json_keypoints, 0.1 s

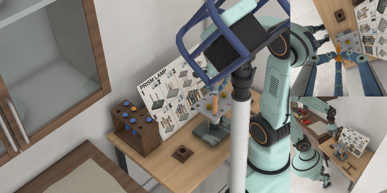R 287 -23 1116, 0 0 -100, 71 -70 0, 18, tips 0 -16 146, 14 8 146, -16 9 145. Base. Camera -539 819 2231, 61 -38 -70, -59 -80 -9
{"arm": {"points": [286.8, -22.9, 1236.0, 273.8, -9.3, 1115.9, 300.8, -35.8, 1116.0], "thumb": [0.0, -16.3, 145.8], "index": [14.2, 7.9, 146.1], "middle": [-15.9, 8.9, 145.4]}, "base": [0.0, 0.0, 0.000]}

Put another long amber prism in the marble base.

{"arm": {"points": [288.7, -21.9, 1216.0, 280.4, -14.5, 1095.9, 296.9, -30.4, 1096.0], "thumb": [0.0, -1.8, 138.8], "index": [-4.7, -3.1, 135.0], "middle": [1.9, -1.1, 134.6]}}
